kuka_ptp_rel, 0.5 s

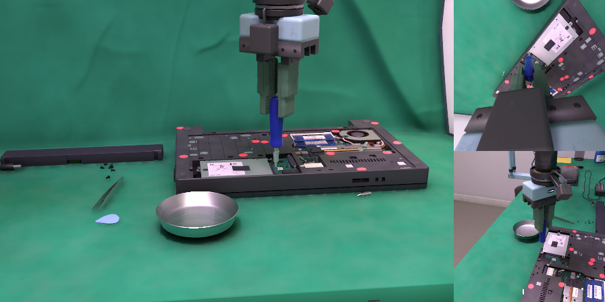R joints -13 36 105 0 90 145, 475 112 135, 0 0 -100, -75 66 0, 19. Camera 350 -612 337, 7 94 -34, 100 -8 -2

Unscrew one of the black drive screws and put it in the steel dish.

PTP_REL {A1 -0.02, A2 0.15, A3 0.45, A4 -0.07, A5 0.05, A6 -24.18}
GRIP(9.6)
